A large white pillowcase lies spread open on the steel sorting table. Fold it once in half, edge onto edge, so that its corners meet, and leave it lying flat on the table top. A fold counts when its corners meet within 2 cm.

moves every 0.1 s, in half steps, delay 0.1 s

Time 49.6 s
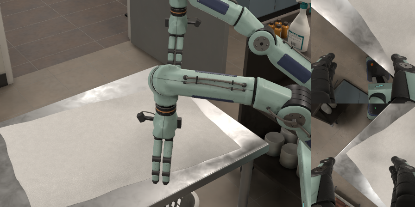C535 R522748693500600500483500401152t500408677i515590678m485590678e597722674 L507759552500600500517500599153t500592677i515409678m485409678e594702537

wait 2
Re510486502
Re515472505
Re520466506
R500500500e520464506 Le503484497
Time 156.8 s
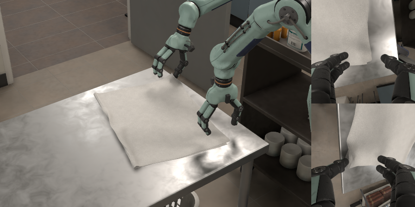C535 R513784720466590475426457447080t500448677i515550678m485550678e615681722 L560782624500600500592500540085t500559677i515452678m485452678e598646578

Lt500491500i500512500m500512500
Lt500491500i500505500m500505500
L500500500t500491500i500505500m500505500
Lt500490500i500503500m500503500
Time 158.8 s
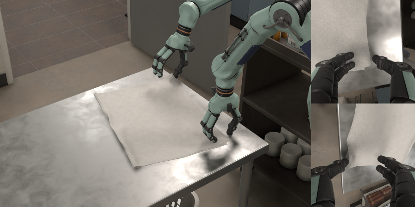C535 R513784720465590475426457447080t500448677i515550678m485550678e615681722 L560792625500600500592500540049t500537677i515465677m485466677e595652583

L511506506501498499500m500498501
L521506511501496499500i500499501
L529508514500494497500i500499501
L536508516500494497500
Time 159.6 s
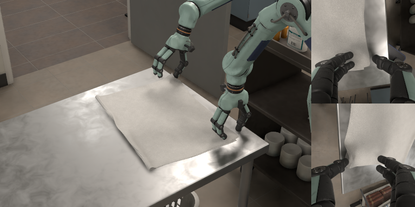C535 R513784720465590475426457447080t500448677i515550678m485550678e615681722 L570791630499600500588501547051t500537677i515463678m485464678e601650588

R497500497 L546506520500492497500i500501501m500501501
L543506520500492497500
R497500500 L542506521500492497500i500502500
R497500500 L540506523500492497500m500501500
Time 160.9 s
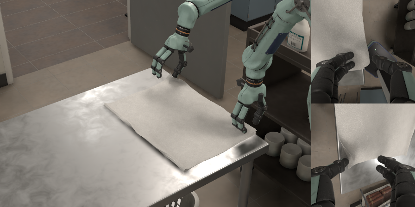C535 R512785719466590475426457447080t500448677i515550678m485550678e614682722 L588791639500600500582501557050t500537677i515465678m485465678e613648597

Lm500500499e474504483
Le467506479
Le467506479
Li500499500m500499500e467506479
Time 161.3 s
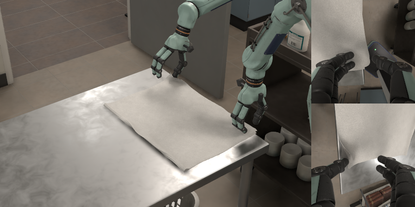C535 R512785719466590475426457447080t500448677i515550678m485550678e614682722 L588792639500600500582501557049t500537677i515465678m485465677e609649594

Le467508479
L501504499e465508477
Rt500502500i500498500m500498500 Lm500500501e471508480
R501498499t500505500i500495500m500495500 L501500499499500501500
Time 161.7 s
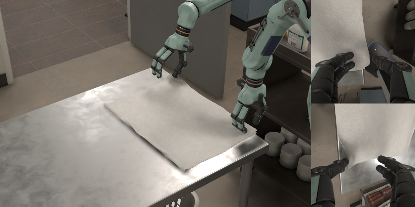C535 R512785719466590475426457447080t500448677i515550678m485550678e614682722 L588792639500600500582500557050t500537677i515465677m485465677e603650590

L506498500495500507500
R504496502t500505500i500495500m500495500 L511502503490500515500m500499501e547496541
R504498504t500505500i500495500m500495500 L517506506484500523500
R504498504t500505500i500495500m500495500 L517508506479500528500
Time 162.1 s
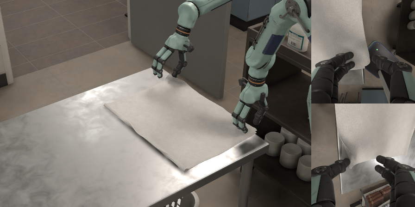C535 R513784719466590475426457447071t500452677i515546678m485546678e615681722 L589792639494600496582507557050t500537677i515464678m485465678e608649594

R506500503t500505500i500495500m500495500 L517510506479500530500m500500499
R506498503t500506500i500495500m500495500 L514512506479500530500
R507498505t500506500i500495500m500495500 L511512503478500532500
R507498505t500506500i500495500m500495500 L508512500478502532500
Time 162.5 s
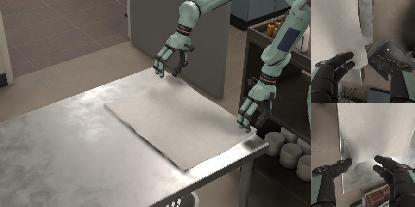C535 R514784720465590475426457447057t500460677i515539678m485539678e616681723 L592794640472594480577534554050t500537677i515464678m485464678e633654614

R507498505t500506500i500494500m500495500 L507514499479502533500
R507498505t500506500i500494500m500495500 L504514496479500533500
R507500505t500506500i500494500m500495500 L502514496479500530500
R507500505t500506500i500494500m500495500 L496510496482500525500
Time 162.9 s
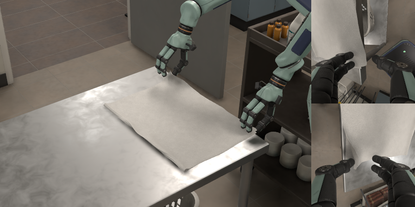C535 R515784721465590475426457447044t500467677i515533678m485534678e617680723 L592797639452581466566559546050t500537677i515464678m485464678e652666626

R506500503t500506500i500494500m500495500 L492506494488500519500
R506498503t500506500i500494500m500495500 L489500491492500512500
Rt500506500i500494500m500495500 L488496487
R503500503t500506500i500494500m500495500 L489488488
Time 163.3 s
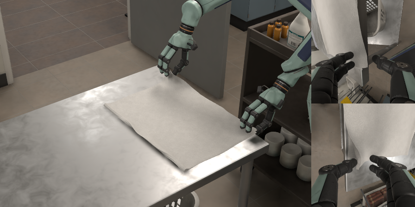C535 R517783722465590475426457447031t500474677i515526678m485528678e618679724 L590797638443571460558570541050t500537677i515464678m485464678e658671629

Rt500506500i500494500m500495500 L493482493
Rt500506500i500494500m500495500 L497476497
Rt500506500i500494500m500495500 L499474499
Rt500506500i500494500m500495500 L499474499
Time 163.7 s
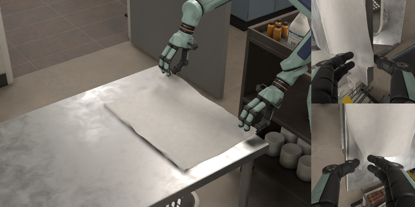C535 R517784723466590475426457447017t500481677i515519678m485522678e618680724 L589793637443571460558570541050t500537677i515464678m485464678e658667627

Rt500506500i500494500m500495500 L497474497
Rt500506500i500494500m500495500 L497480497
Rt500507500i500494500m500495500 L497486497
Rt500507500i500494500m500494500
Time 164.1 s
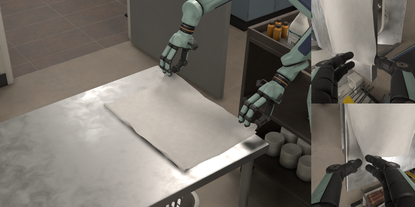C535 R517784723466590475426457447006t500487677i515513679m485517678e618680724 L588789636443571460559570541050t500537677i515464678m485464678e658664625

Rt500507500i500494500m500494500
Rt500505499i500494499m500494499 L500500500
Ri500493499m500494500
Rm500494500
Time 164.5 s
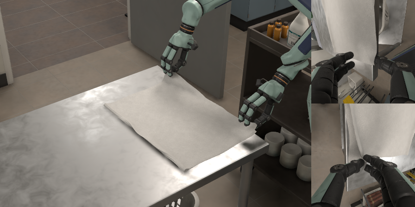C535 R517784723466590475426457447000t500493678i515508679m485511679e618680724 L588788636443571460558570541050t500537677i515464678m485464678e658664625

Ri500497499
Ri500495498m500495499
Rt500514494i500488495m500490496
Rt500523488i500482491m500484492 Lt500499500
Rt500528484i500478489m500480489 Lt500496500i500503500m500503500
Lt500495500i500505500m500504500
Lt500495500m500504500
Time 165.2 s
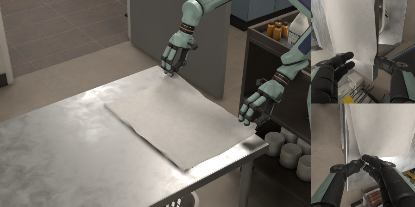C535 R517784723466590475426457447000t500493678i515505679m485509679e618680724 L588788636443571460558570541047t500535677i515465678m485465678e658664625

Lt500495500i500505500m500504500
Lt500495500i500504500m500504500
Lt500495500i500504500m500504500
Lt500495500i500504500m500504500
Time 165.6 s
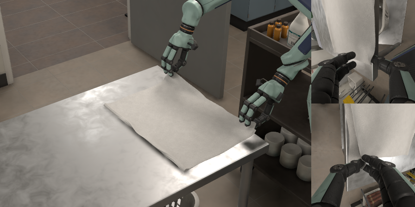C535 R517784723466590475426457447000t500493678i515505679m485509679e618680724 L588788636443571460558570541037t500529677i515471678m485470678e658664625

Lt500495500i500504500m500504500
Lt500495500i500504500m500504500
Lt500495500i500504500m500504500
Lt500495500i500504500m500504500
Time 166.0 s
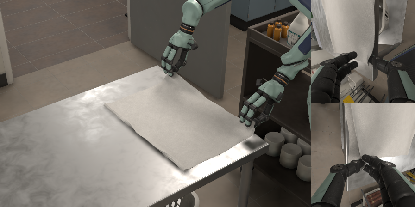C535 R517784723466590475426457447000t500493678i515505679m485509679e618680724 L588788636443571460558570541025t500523677i515476678m485475678e658664625

Lt500495500i500504500m500504500
Lt500495500i500504500m500504500
Lt500495500i500504500m500504500
Lt500495500i500504500m500504500
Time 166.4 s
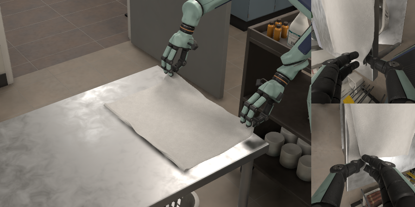C535 R517784723466590475426457447000t500493678i515505679m485509679e618680724 L588788636443571460558570541015t500517677i515480678m485479678e658664625

Lt500495500i500504500m500504500
Lt500495500i500504500m500504500
Lt500495500i500504500m500504500
Lt500495500i500504500m500504500
